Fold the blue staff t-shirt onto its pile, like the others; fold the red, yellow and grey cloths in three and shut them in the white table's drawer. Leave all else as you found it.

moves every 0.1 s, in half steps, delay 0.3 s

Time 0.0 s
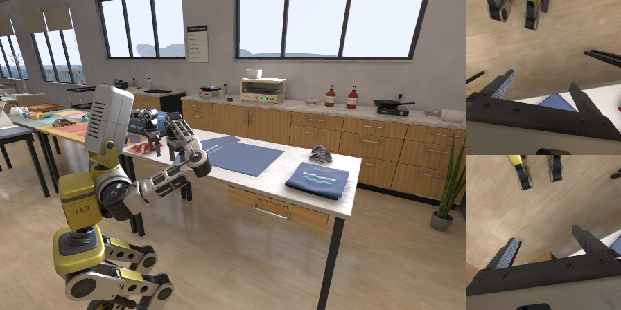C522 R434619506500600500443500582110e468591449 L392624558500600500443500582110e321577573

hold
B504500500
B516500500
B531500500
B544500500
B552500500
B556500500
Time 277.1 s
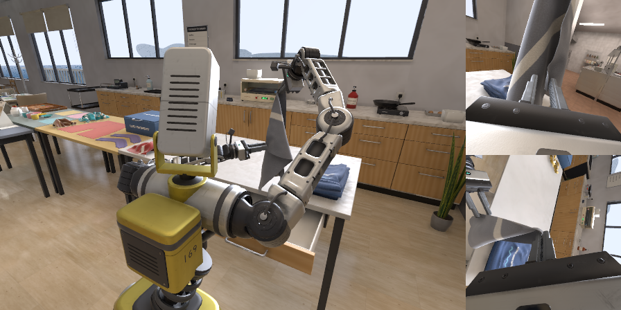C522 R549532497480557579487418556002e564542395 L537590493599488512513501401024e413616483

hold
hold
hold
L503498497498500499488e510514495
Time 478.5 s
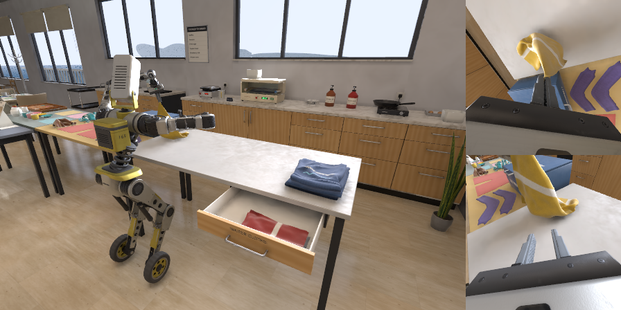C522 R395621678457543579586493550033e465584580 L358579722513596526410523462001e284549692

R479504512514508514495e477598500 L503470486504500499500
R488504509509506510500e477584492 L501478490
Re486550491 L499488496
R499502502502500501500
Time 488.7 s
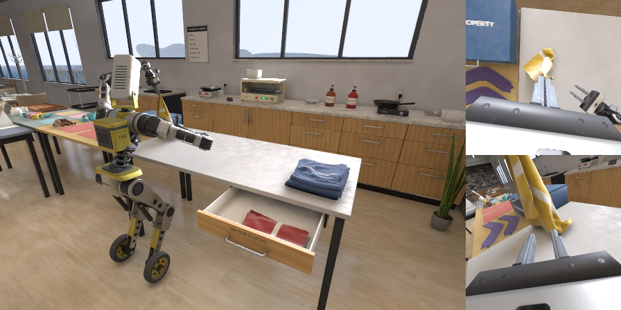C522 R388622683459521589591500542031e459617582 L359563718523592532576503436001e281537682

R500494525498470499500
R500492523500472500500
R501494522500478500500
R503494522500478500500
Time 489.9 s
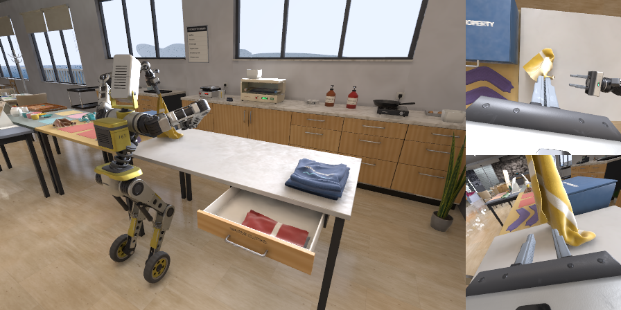C522 R388620697419523554556499583032e453569609 L359563718523592532577503436001e280537682

R484498520500472500500
R485500518500476500500
R486500514500482500500
R490500509500486500500
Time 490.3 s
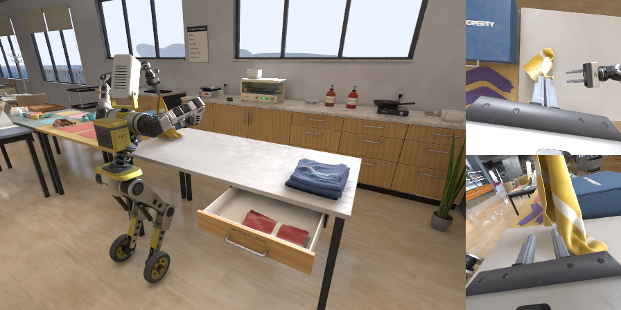C522 R385619702409524533534500594032e444569623 L359563718523592532577503436001e280537682

R494500504
hold
hold
hold
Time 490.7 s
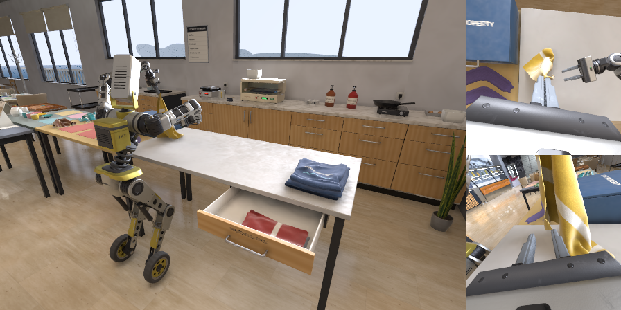C522 R382619705405524518519500598032e436573631 L359563718523592532576503436001e280537682

R494504506
R486508510
R479512512
R476512515
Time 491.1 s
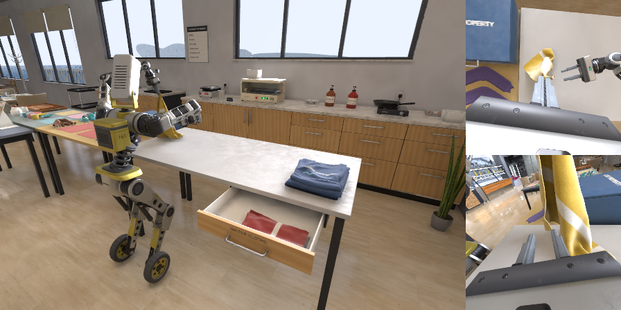C522 R382619705405524518518500598032e436574631 L359563718523592532576503436001e280537682

R473510516
R474510512
R475508510
R478506509
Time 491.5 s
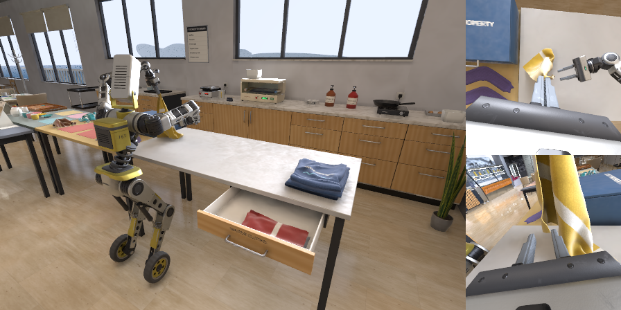C522 R378621708405524518518500598032e433576634 L359563718523592532576503436001e280537682

R475508504
R476508502
R478506501
R481504500
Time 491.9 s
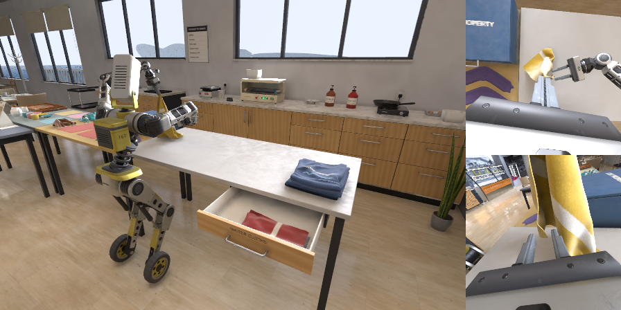C522 R372623710405524518518500598032e430578636 L359563718523592532576503436001e280537682

R485502499
R492500499
R496498499
R498500499
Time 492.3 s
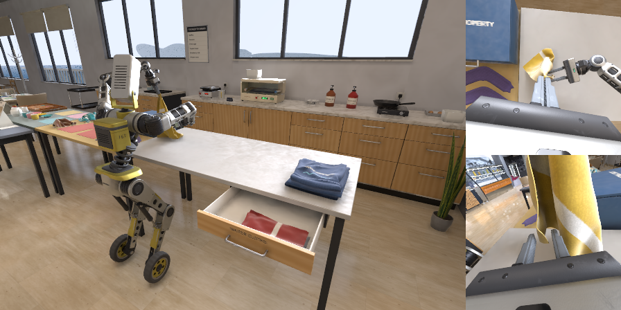C522 R367624711405524518518500598032e428578637 L359563718523592532576503436001e280537682

hold
hold
R500500500500500500494
hold
hold
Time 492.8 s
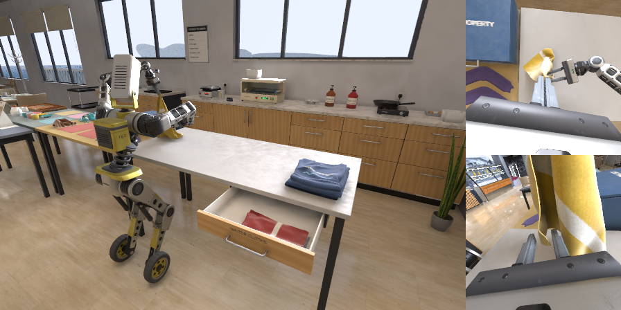C522 R366624711405524518518500598032e428578638 L359563718523592532576503436001e280537682

hold
R503500499500500500493
hold
hold
hold
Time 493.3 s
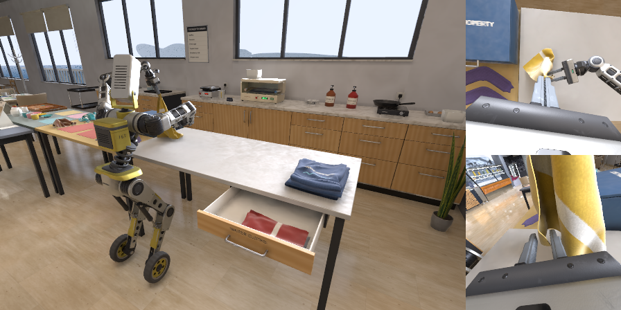C522 R366624711405524518518500598026e428578638 L359563718523592532576503436001e280537682

R500500500500500500492
R501500498
hold
hold
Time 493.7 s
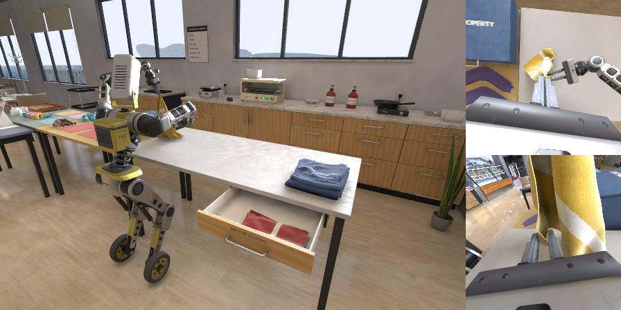C522 R366624710405524518518500598019e428578637 L359563718523592532576503436001e280537682

R500500500500500500497
hold
R500500500500500500495
R503500499
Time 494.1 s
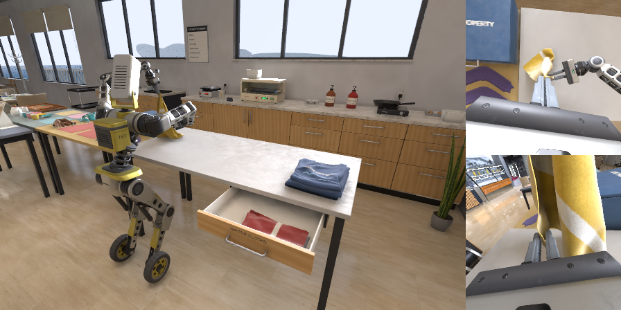C522 R366624710405524518518500598011e429578637 L359563718523592532576503436001e280537682

hold
hold
hold
hold
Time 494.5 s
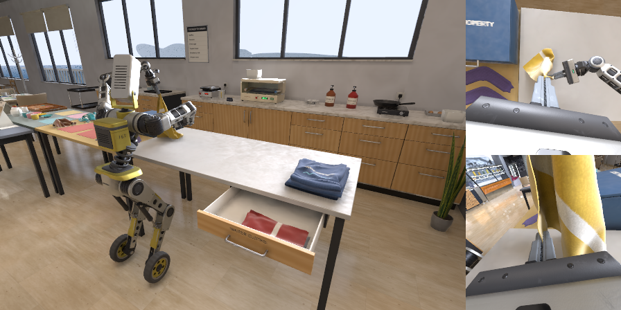C522 R367624710405524518518500598002e429578637 L359563718523592532576503436001e280537682

hold
hold
hold
R503494497500506500500 L500498500501504503500
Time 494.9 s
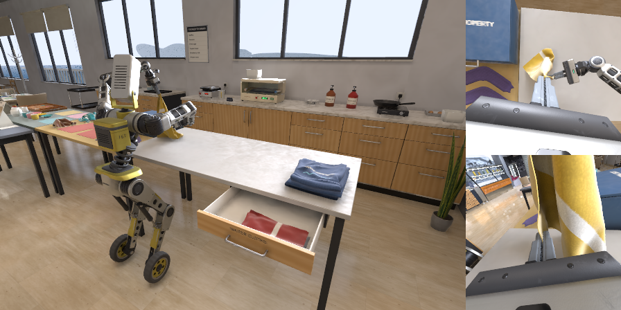C522 R367624710405524518518500598002e429578637 L359563718523592532576503436001e280537682

R509490493500514500500 L499494497503510503500
R517484489501522503500 L500490494502514505500
R517482487503526503500 L500488494504516506500
R520480486503528503500 L500490494506518506500
R520480486501530503500 L498488493506520506500
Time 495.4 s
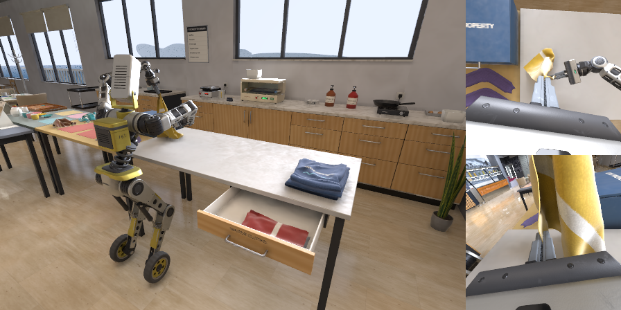C522 R368623709406524523523500597002e432575635 L359563717523592532574505433001e281537682

R518478485501530503500 L500488494504520506500e502494494
R518478485501528503500 L499490496504520508500
R519480488503528503500 L499490496506520508500
R519480488503530503500e548540447 L500488494506518506500
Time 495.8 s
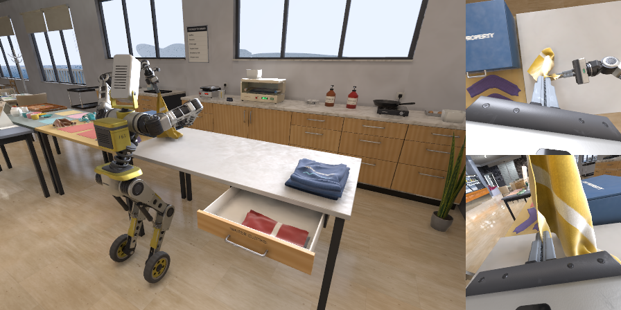C522 R372619706412521543544499590002e442571625 L358560716523592533563511424001e281537681

R515480486501530503500e546558448 L500488494506518506500
R513480488501528503500e541588451 L500486494506520506500
R513484488501526503500 L499488496504520506500
R517484489503526503500 L499490496504518506500
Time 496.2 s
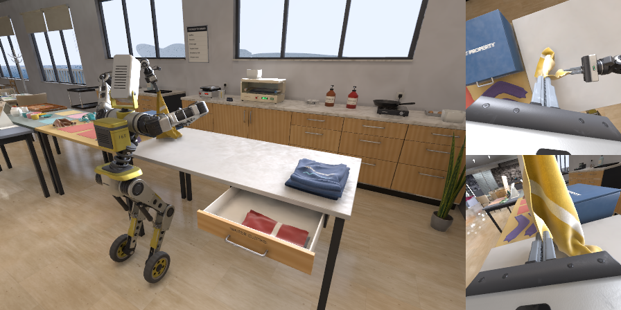C522 R376614703424519562563499578002e452575613 L358558715523592533551518416001e281536680

R519480490503528503500 L499490496504518506500
R522478491503530503500 L499488496506520506500
R523476489501530503500 L500488494506520508500
R522472485502528501500 L499490491504518508500
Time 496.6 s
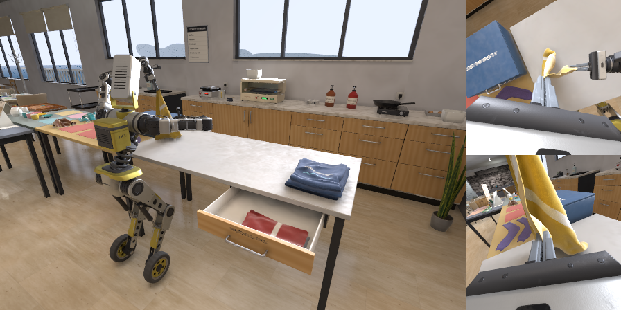C522 R378611700438517576577499563002e459598603 L358555714523591533537523410001e282536680

R524470479496518492500 L499492491504516506500
R526472475490504481500 L498494489505514504500
R527468471485496476500 L498494487503514503500
R528466468483496475500 L498494487502514505500
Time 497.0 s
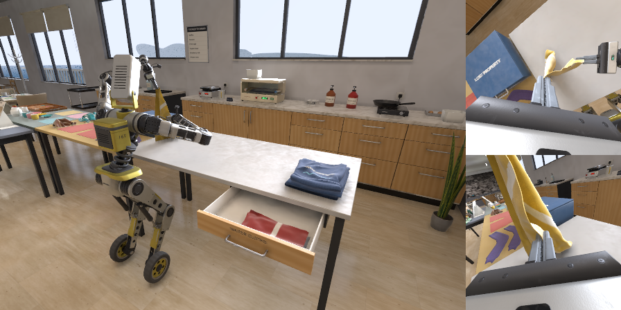C522 R384605697456515588589499545002e456615598 L358553712523592533522528407001e282535680

R530462468483496475500 L496494486502514505500
R530462470483496475500 L497494484503514503500
R527460471483496475500 L498494487503514503500
R525460471483496477500 L498494487504514506500
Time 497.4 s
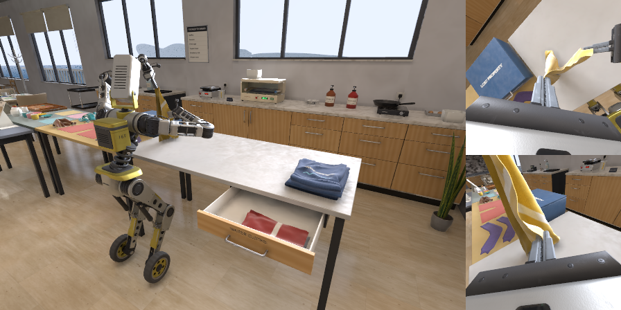C522 R390598691460531586589489545002e462599594 L358551710524591533511531406001e282535680

R524460473485496478500e499446491 L498494487504514506500
R523458472485494476500 L498494487503514503500
R520458473483494475500 L496494486503514503500
R518458474483496475500 L496494486502512505500
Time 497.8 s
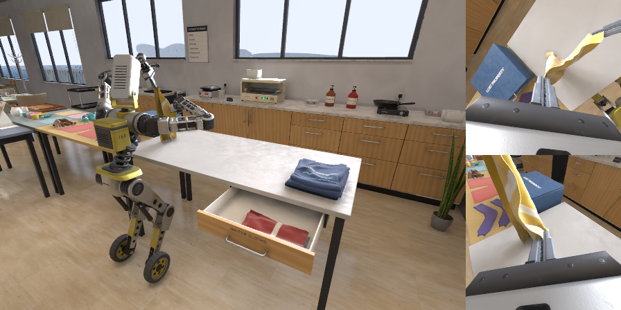C522 R396589684465549580584479550002e463585591 L357550706524591533499534406001e281535679

R518456474485496476500 L498494487502512505500
R517454476485496476500 L498494487503514503500
R517454476483496475500 L498496487503514503500
R514454477483496475500 L498496487503514503500e496494492
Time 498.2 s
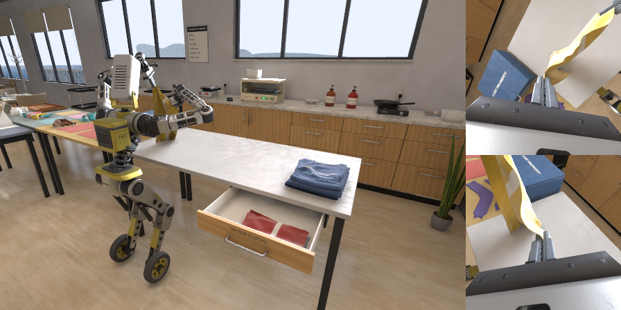C522 R400580678472564572578471556002e462575591 L357549703525591533489536408001e280534679

R514454477483496475500 L498494487502514505500
R514452479485496476500e473444510 L496492486504514506500
R511452481485496476500e470442506 L498494487503514503500
R509450480483496475500 L498494487503514503500
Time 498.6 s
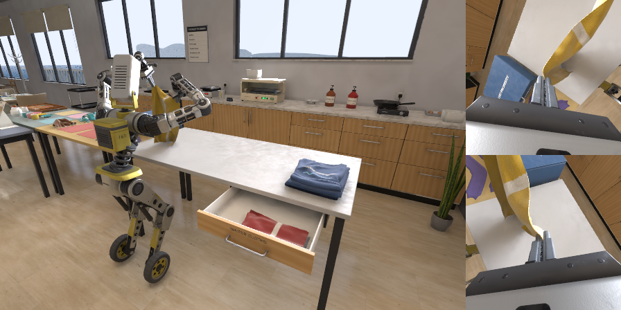C522 R404570672483576562569464563002e458564594 L356548700526591532478538410001e280534678

R509450482483496475500 L496494486502514505500
R507450481485494476500e459448509 L498494487502514505500
R504454482486494478500e458446498 L498494487503512503500
R505456485486496480500e458448494 L498496489503510503500
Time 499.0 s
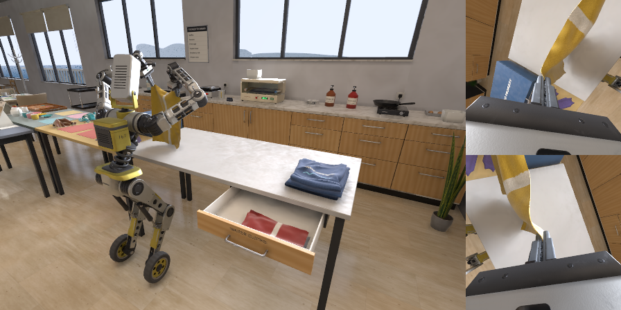C522 R407559667496586552560461570002e451552597 L356546697526591532467540414001e279533677

R504464489489498483500e464458494 L499496491503508503500
R501476492494498487500e472470494 L500498494501506503500
R501488496496500492500e484484497 L499498496502504501500
R501494498499500497500
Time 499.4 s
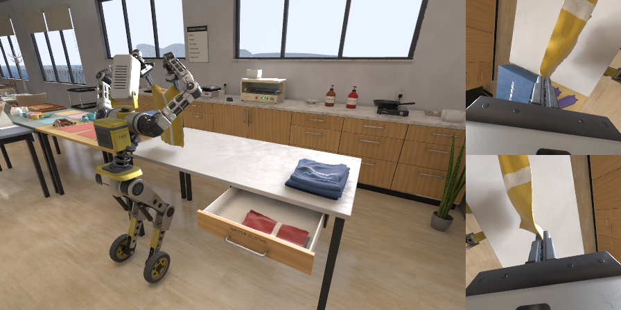C522 R408548663509591541551460576002e442541598 L355545694526591532458540419001e279533677

L500500500500502500500
hold
hold
hold
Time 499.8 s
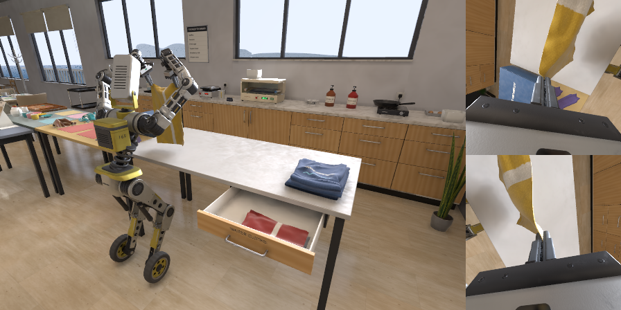C522 R408545662515591538548460578002e438536597 L355545693527591532455541420001e279533676

hold
hold
hold
hold
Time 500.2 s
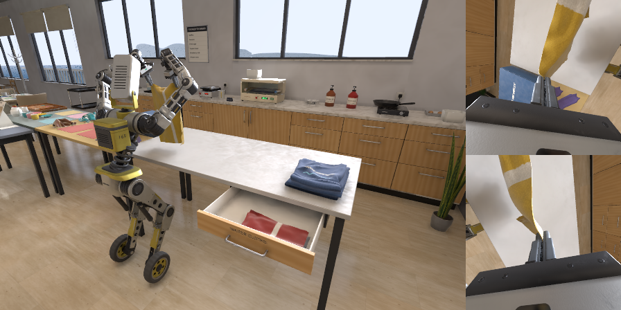C522 R408545662515591538548460578002e438536597 L355545693527591532455541421001e279533676

hold
hold
hold
hold
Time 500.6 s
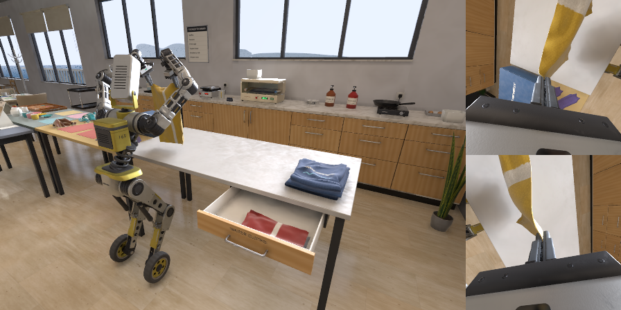C522 R408545662515591538548460578002e438537597 L355545693527591532455541421001e279533676

hold
hold
hold
hold
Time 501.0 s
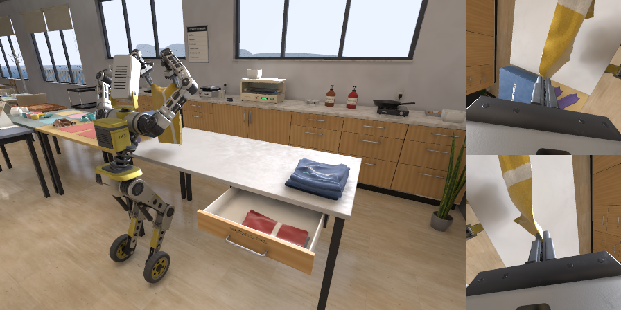C522 R408545662515591538548460578002e438537597 L355545693527591532455541421001e279533676

hold
hold
hold
hold
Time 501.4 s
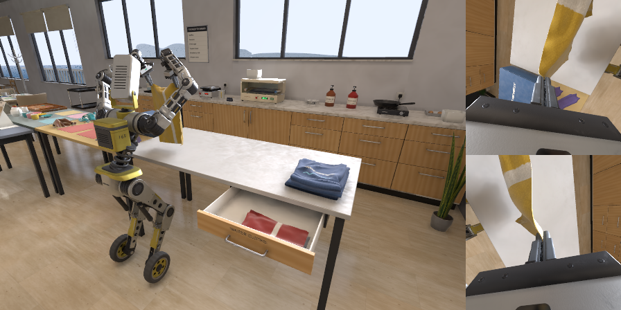C522 R408545662515591538548460578002e438537597 L355545693527591532455541421001e279533676

hold
hold
hold
hold
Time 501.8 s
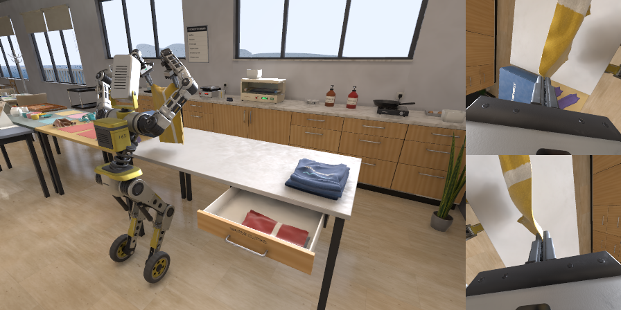C522 R408545662515591538548460578002e438537597 L355545693527591532455541421001e279533676

hold
hold
hold
hold
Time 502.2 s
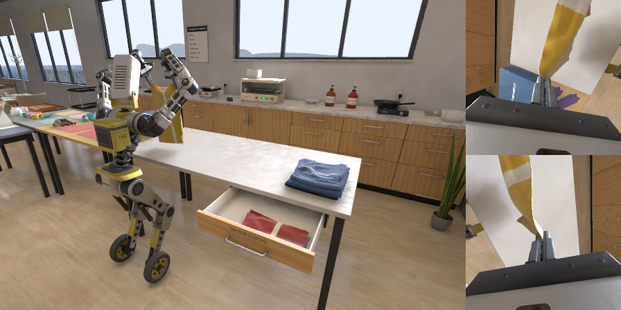C522 R408545662515591538548460578002e438537597 L355545693527591532455541421001e279533676

hold
hold
hold
hold
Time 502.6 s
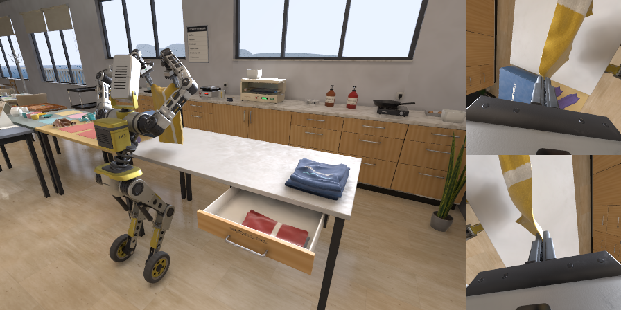C522 R408545662515591538548460578002e438537597 L355545693527591532455541421001e279533676

hold
hold
hold
hold
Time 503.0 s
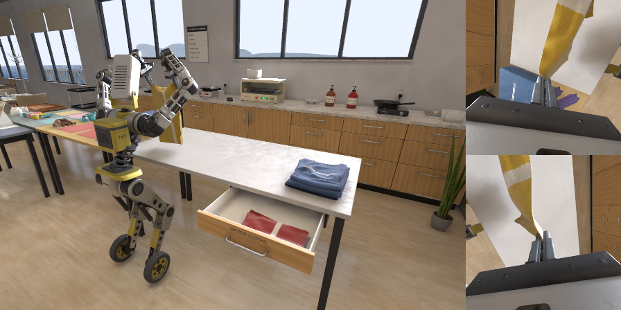C522 R408545662515591538548460578002e438537597 L355545693527591532455541421001e279533676

hold
hold
hold
hold
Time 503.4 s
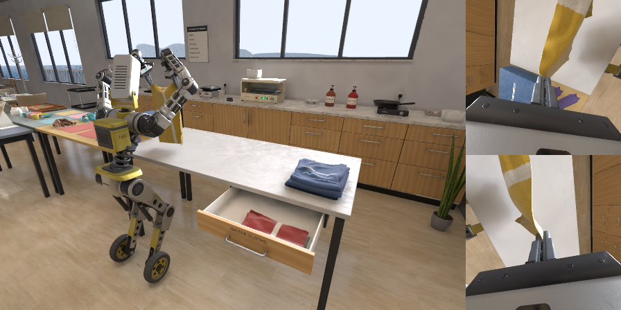C522 R408545662515591538548460578002e438537597 L355545693527591532455541421001e279533676

hold
hold
hold
B498500502
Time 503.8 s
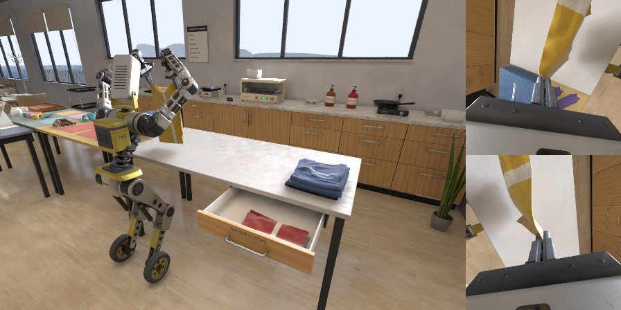C522 R408545662515591538548460578002e438537597 L355545693527591532455541421001e279533676

B494500507
B488500514
L498498499 B482500522
R498500499 B477499528
B472499534
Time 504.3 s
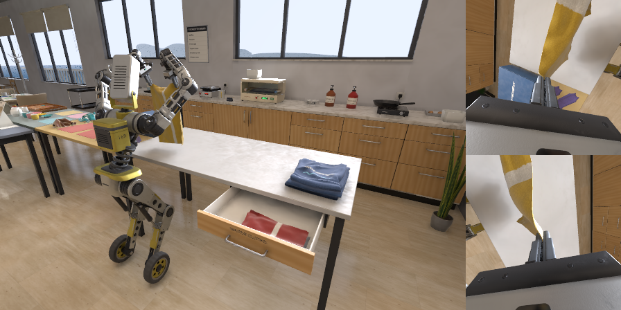C522 R406545662514591538547460579002e438537597 L353545692526591532456541420001e278533675

B468499540
R498498499 L496500499 B463499546
B458498552
L499498497500498500500 B454497557
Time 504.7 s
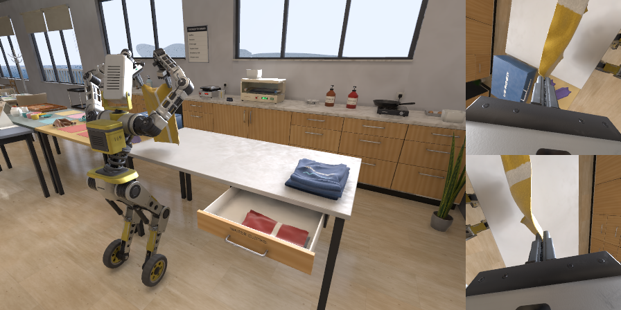C522 R394545659510591540539460583002e432537597 L338545684523591534464541416001e266533661

R499500497 B451497561
B447497565
R498500499500498500500 B444497569
L499500497 B441496573
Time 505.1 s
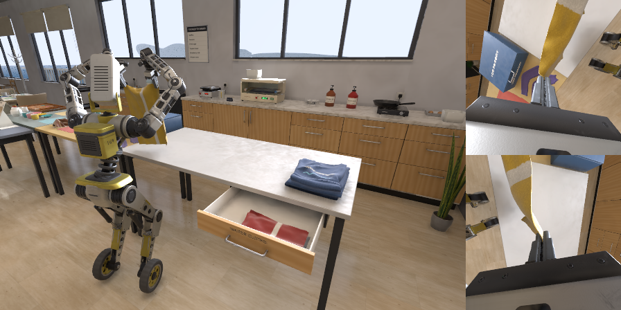C522 R374545650504591541525460588002e422536595 L314545665517591538479541411001e248533633

B439495576
B437495578
B435495580
B434495582
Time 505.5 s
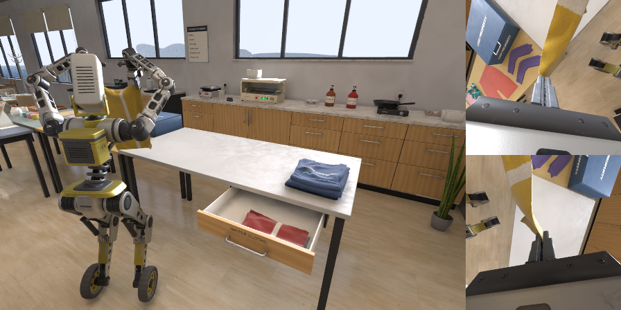C522 R349545633495591540504460591002e409537591 L288545635508591540499541409001e231533590

B434495582
B434495582
B434495582
B435495581
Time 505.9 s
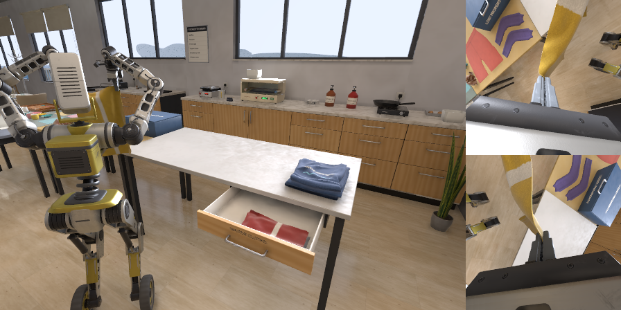C522 R327545608485591538481460590002e395537582 L267545595498591541522541411001e223533537

B436495579
B438496577
B440496574
B443496571
